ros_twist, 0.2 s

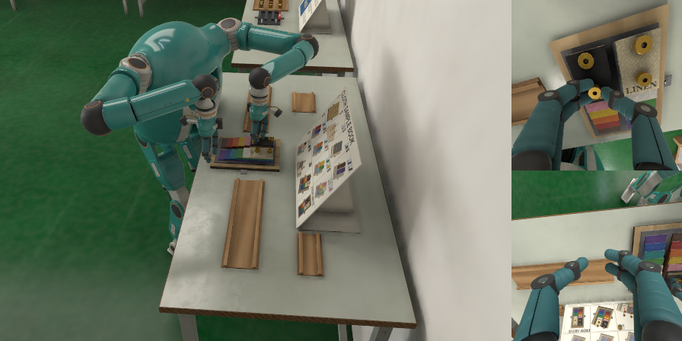R 433 -246 997, 0 1 -100, -57 82 0, 23, tips 0 -21 145, 12 19 146, -12 20 147. L 406 20 911, 0 -1 -100, 33 -95 0, 9, tips 0 13 144, 12 -13 146, -12 -12 145. Base. Camera 1231 -955 1813, -50 58 -64, 75 66 1

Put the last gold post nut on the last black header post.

right_twist: {linear: {x: 0.000, y: 0.000, z: 0.000}, angular: {x: 0.00, y: 0.00, z: 0.00}}
right_gripper: {position: 0.024}
right_thumb: {thumb_x: 0.000, thumb_y: 0.000, thumb_z: 0.000}
right_index: {index_x: 0.000, index_y: 0.000, index_z: 0.000}
right_middle: {middle_x: 0.000, middle_y: 0.000, middle_z: 0.000}
left_twist: {linear: {x: -0.009, y: -0.001, z: -0.001}, angular: {x: 0.00, y: 0.00, z: -1.90}}
left_gripper: {position: 0.000}
left_thumb: {thumb_x: 0.000, thumb_y: 0.000, thumb_z: 0.000}
left_index: {index_x: 0.000, index_y: 0.000, index_z: 0.000}
left_middle: {middle_x: 0.000, middle_y: 0.000, middle_z: 0.000}
cmd_vel: {linear: {x: 0.000, y: 0.000}, angular: {z: 0.00}}
